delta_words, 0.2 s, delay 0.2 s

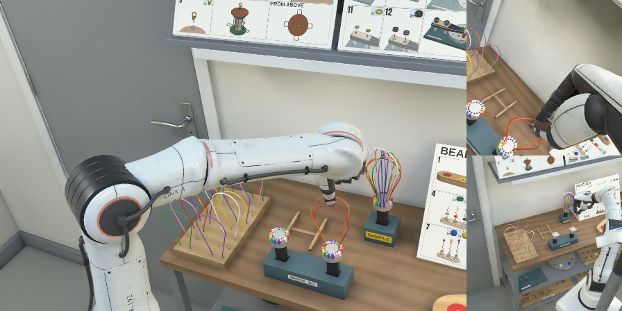R 103 820 970, 0 99 13, 17 -13 98, 0, tips 21 55 176, 23 75 179, 9 62 97, -14 58 87, -30 57 79. Base. Camera 1098, -8 57 81, 99 14 0

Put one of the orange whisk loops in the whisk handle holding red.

R down 2 away 5t501503499i500498499m500500500r500500500l501500500 B500500500
